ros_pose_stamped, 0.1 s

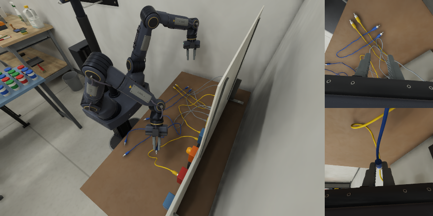R 508 -216 937, 30 -57 -76, 89 46 0, 13. L 378 465 1058, 16 -24 -96, 83 56 0, 34. Base. Camera 753 -469 1652, -39 53 -76, 85 53 -6
right_pose: {position: {x: 0.5080, y: -0.2163, z: 0.9371}, orientation: {x: 0.488, y: 0.802, z: -0.179, w: 0.293}}
right_gripper: {position: 0.0126}
left_pose: {position: {x: 0.3776, y: 0.4645, z: 1.0578}, orientation: {x: 0.465, y: 0.873, z: -0.071, w: 0.130}}
left_gripper: {position: 0.0345}
base: {forward: 0.0000, left: 0.0000, turn_left: 0.000}

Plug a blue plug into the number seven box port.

right_pose: {position: {x: 0.5206, y: -0.1970, z: 0.9325}, orientation: {x: 0.425, y: 0.838, z: -0.152, w: 0.306}}
right_gripper: {position: 0.0000}
left_pose: {position: {x: 0.3779, y: 0.4643, z: 1.0578}, orientation: {x: 0.465, y: 0.873, z: -0.071, w: 0.130}}
base: {forward: -0.0001, left: 0.0000, turn_left: 0.000}
